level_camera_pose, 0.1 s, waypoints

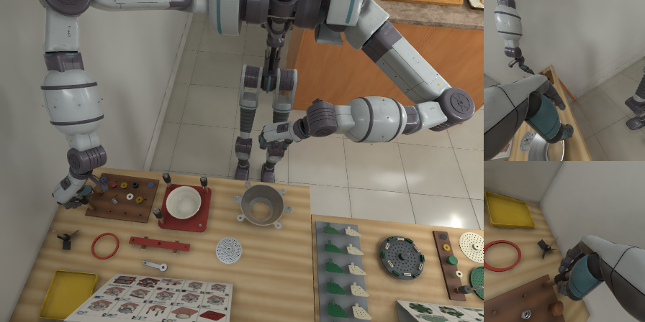R -551 986 398, -8 98 16, -85 2 -52, 17, tips 22 37 153, 33 76 154, 9 75 154. L 142 888 570, -1 100 3, 99 2 -12, 23, tips 21 -28 153, 22 -88 154, 9 -54 93. Base. Camera 1113, 3 87 50, 100 -3 0
R362747349492598516415502448017t500500500i500500500m500500500 L536722392499600503599502488023t500500500i500500500m500500500 B500500500

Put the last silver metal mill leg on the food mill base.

R362742349492598515415501447003t500508498i499496499m500495498 L536722392498600503599502488023t500499500m500500499 B500501500
